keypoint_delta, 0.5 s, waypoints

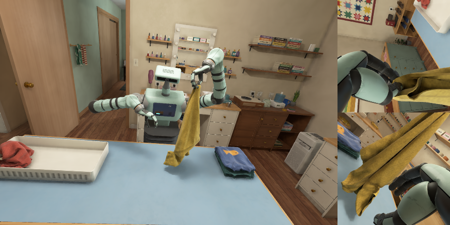R -51 471 827, 33 93 -19, 80 -38 -46, 43, tips 13 11 104, 18 67 105, 3 67 105. L 163 176 740, 5 85 -52, 95 12 28, 0, tips 15 -41 101, 19 -50 106, 4 -42 103. Base. Camera 1514, 5 41 91, 99 -11 0

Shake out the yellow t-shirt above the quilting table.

R550502517499499491480498468t500500500i500500500m500500500 L477500462499503504503499496t503474482i497528485m500508495 B500500500
